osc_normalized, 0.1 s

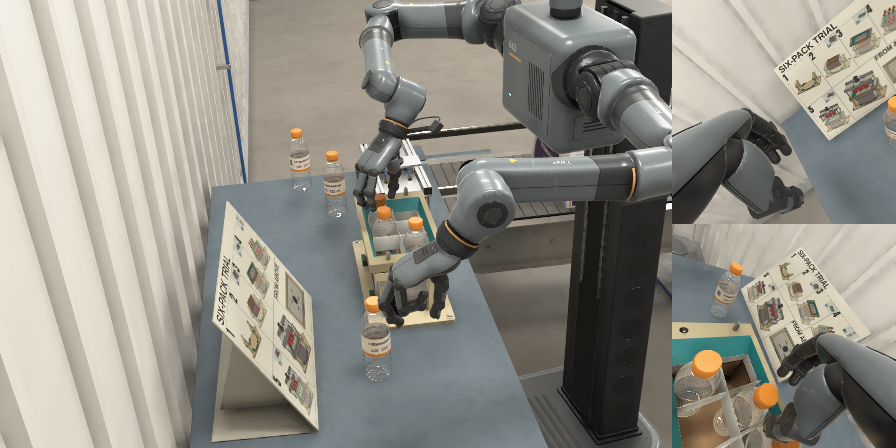R 453 -10 1011, 2 0 -100, 87 49 1, 48, tips 17 14 123, 27 79 124, 6 79 124, -13 40 67. L 544 512 1091, 0 -1 -100, -98 18 0, 41, tips 17 -19 124, 26 -76 125, 6 -76 125, -13 -40 66. Base. Camera 864 1546 1877, -17 -85 -50, -97 24 -8

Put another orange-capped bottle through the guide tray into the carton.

[0.048, -0.114, 0.051, 0.004, 0.003, -0.113, -0.01, 0.000, 0.000, 0.000, 0.000, 0.000, 0.000, 0.000, 0.000, 0.000, 0.000, 0.000, 0.000, 0.009, -0.124, -0.046, -0.005, -0.004, -0.012, 0.00, 0.000, 0.000, 0.000, 0.000, 0.000, 0.000, 0.000, 0.000, 0.000, 0.000, 0.000, 0.000, 0.000, 0.000, 0.000]
